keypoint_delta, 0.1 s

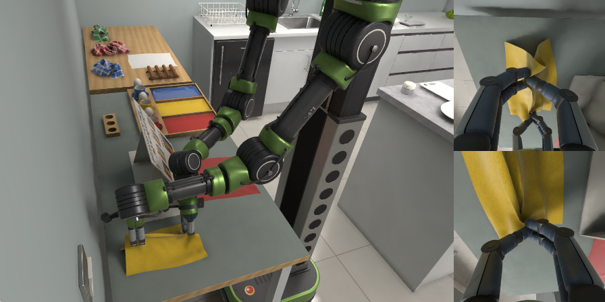R -58 832 681, 0 100 1, -26 -1 96, 0, tips 0 -3 141, 12 2 144, -12 4 145. L -202 796 611, 0 100 0, -30 0 96, 0, tips 0 4 141, 12 -7 144, -12 -8 145. Base. Camera 1685, 5 60 80, 100 -8 0

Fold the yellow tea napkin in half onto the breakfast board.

R500481503500499498499500498t500514493i500487493m500484492 L498488501502500500503500500t500486492i500512494m500514494 B500500500
